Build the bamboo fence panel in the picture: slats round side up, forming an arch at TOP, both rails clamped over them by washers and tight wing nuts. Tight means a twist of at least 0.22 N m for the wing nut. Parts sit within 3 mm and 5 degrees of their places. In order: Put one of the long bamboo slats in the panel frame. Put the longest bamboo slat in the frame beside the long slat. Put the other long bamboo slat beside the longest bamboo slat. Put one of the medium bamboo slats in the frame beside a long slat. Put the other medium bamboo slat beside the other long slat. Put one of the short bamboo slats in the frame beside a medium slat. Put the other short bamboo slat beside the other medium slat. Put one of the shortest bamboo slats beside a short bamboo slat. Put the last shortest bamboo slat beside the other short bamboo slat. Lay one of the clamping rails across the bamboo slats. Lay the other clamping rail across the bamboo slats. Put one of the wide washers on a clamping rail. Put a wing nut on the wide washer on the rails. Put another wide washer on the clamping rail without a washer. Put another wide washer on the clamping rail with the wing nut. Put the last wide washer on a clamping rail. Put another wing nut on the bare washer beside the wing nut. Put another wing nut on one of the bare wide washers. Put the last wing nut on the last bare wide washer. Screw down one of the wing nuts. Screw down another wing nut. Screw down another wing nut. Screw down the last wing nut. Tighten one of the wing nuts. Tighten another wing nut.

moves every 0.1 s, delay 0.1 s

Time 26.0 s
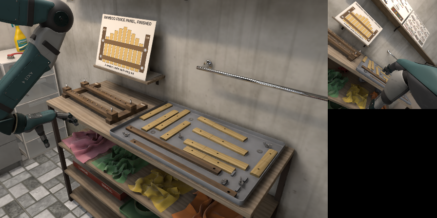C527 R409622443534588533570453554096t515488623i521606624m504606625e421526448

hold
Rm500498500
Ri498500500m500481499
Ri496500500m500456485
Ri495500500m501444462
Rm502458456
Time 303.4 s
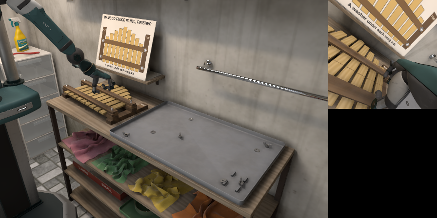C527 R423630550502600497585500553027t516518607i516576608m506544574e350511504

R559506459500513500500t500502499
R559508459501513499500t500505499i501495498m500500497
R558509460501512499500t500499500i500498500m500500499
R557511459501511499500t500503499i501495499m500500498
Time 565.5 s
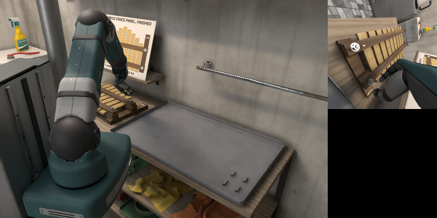C527 R455633552555580524429530563011t515528624i516565625m506543574e447533450

R500499500500500500500t501508498i501491498m500500498
Rt499497501i499505501m500500501
R500500500
R500501499
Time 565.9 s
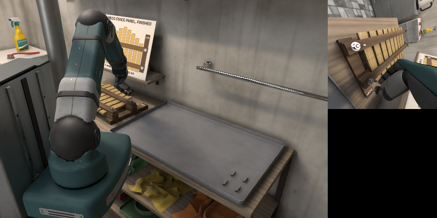C527 R455633552555580524428530563004t516533623i516560624m506543573e447533450

R500506499
R500511499
R501514499
R501513500
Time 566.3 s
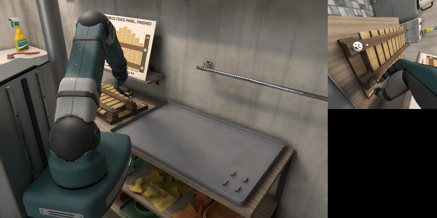C527 R455636552555580524428530563009t515530624i515564625m506544574e447534451

R500511500
R499507500500502501500
R500503499504508505500
R501501499509514510500
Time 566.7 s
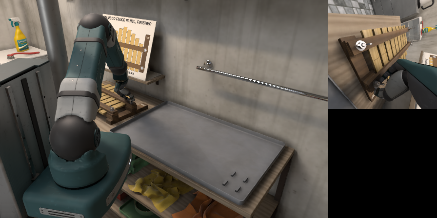C527 R455640552555580524429530564010t515529624i515564625m506544574e447536452

R501499500507518513500
R501498501502520515500t502500500
R502499502500521516500
R502499502500521515500t503501500
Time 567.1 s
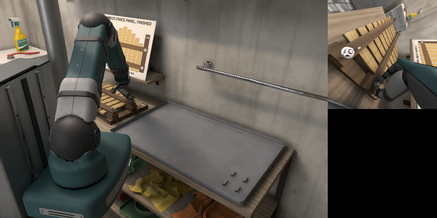C527 R455640552544589516445512583011t513528624i515564625m506544574e448535452

R502499501499520515500t503502500
R503499501499520515500t503502500
R503499501499521515500t503503500i499500500
R503499501500521515500t504503500
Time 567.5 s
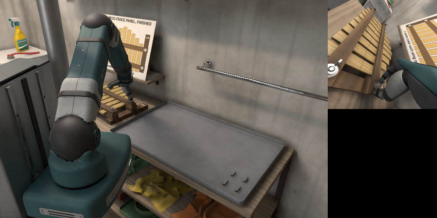C527 R455640552529596505467505594011t514528625i515564625m506544574e450536452

R503499501500521515500
R504499501500521514500i500499500
R504500500500521514500
R503500500501521514500t504503499
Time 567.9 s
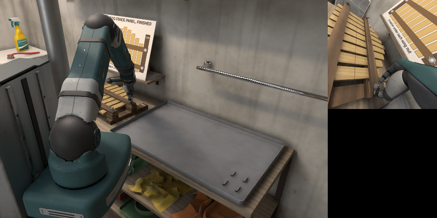C527 R456640553506600499499501600011t514528625i515564625m506544574e451536452

R503500499502521515500t504504499
R504500499502521515500
R504500499502521515500
R504500499502521515500t505504499
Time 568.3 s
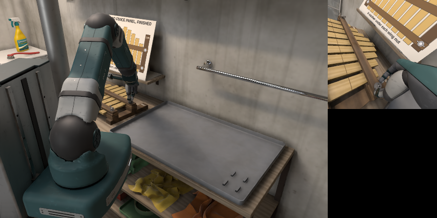C527 R456640553487599502525502597011t514528625i515565625m506544574e452536452

R504500498503521515500
R504500498504521515500t506505499i499499500
R504500498503521515500t507505499
R503501498502520514500t508505499
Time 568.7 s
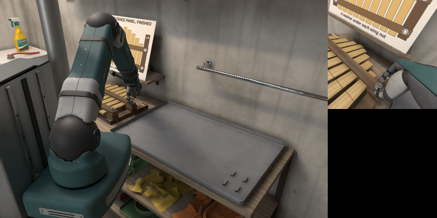C527 R456640552469594512552506585011t513528624i515565626m506544574e453535451

R502500499501513509500t508505499
R502500499500505504500t509505499
Rt510506499
Ri499498499
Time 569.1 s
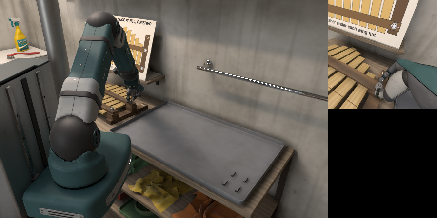C527 R456640552459589520565513575011t512529624i515565626m506544574e454534451

Rt511506499
hold
Rt511506499
Rt511506499i499497499
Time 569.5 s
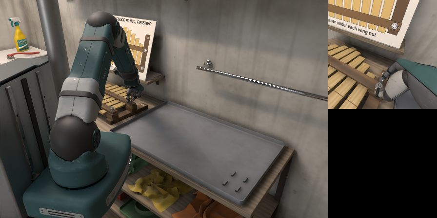C527 R456640552459589520565513575011t514529624i515565626m506544574e454534451

hold
R503499499t511506499
hold
hold
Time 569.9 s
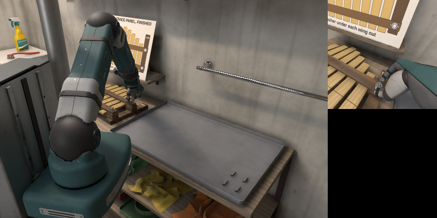C527 R456640552460589520565513575010t515529624i515565625m506544574e454534451

hold
R502499500499491493500t510504499i499499500
R501498502498481486500t510501499i499503500
R500495502497477483500t509500499i499504500
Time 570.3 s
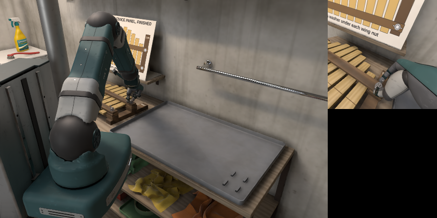C527 R456640552464592516559509580010t518529625i515565625m506544574e454534451

R499492502497480485500t506499499
R499488501497486490500t503499499i499503500
R499484501498492495500t500499499i500502500
R500483500499497498500t496498500
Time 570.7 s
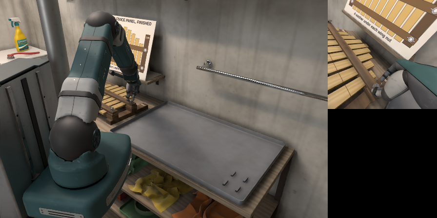C527 R457637552479598505538504592014t524527624i514569625m506544574e453534451

R500483499t493497501i501500500
R500489499t493498501
R500496500500500500500
hold
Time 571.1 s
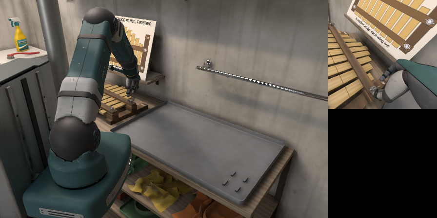C527 R457632552480598504537504593017t517525624i515569625m506544574e453531448

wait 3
R499499500
hold
R499499500
hold
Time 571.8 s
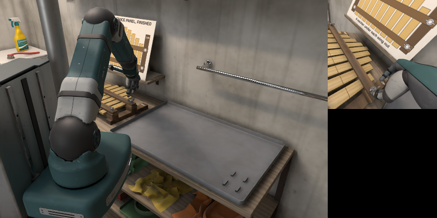C527 R457631552480598504537504593017t516524624i515569625m506544574e453531448

hold
R496488493500499500500t500488500i500512500
R492476484t500480500i500520500
R491466471
R493465461
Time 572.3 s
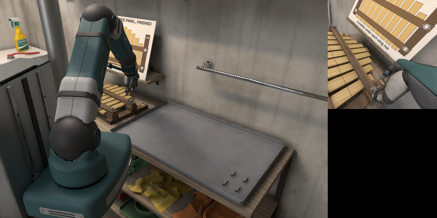C527 R455627550480598504536503593031t515515625i515579626m506544574e452527445

R497471458
R500481461
R503490468499501500500
R504495477
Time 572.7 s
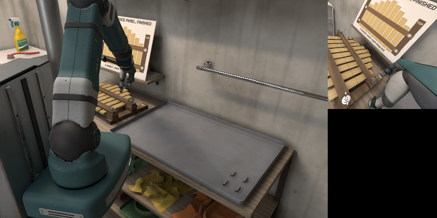C527 R454615534480598505536503593047t516505624i515589625m506544574e451515430

R503498487
hold
hold
hold
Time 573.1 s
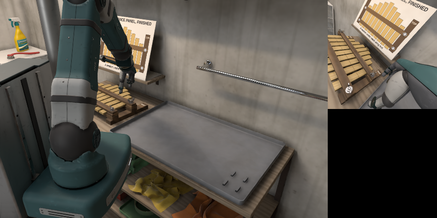C527 R455614527480598505537503593047t516504624i515589625m506544574e451512425

hold
hold
hold
hold
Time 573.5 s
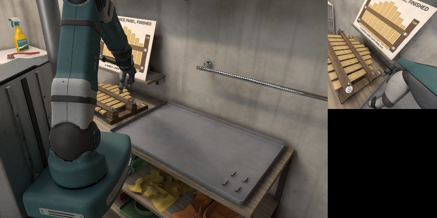C527 R455614528480598504537504593047t516504624i515589625m506544574e451512425

hold
hold
hold
hold
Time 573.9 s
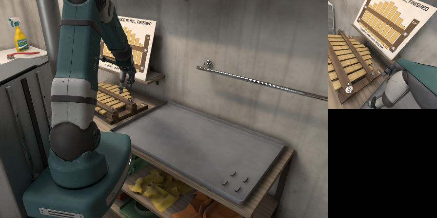C527 R455614528480598504537504593047t516504624i515589625m506544574e451512425

done
